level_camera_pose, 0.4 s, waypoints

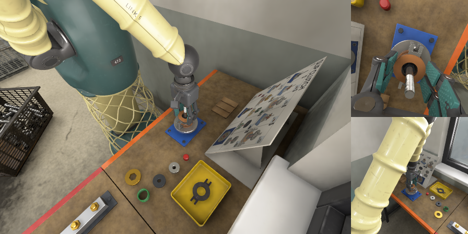R 3 487 392, 0 100 0, -73 0 68, 55. Base. Camera 588, -6 79 61, 100 7 0
R501622348500600500427500568055 B500500500

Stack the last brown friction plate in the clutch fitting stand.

R501623348500600500427500568049
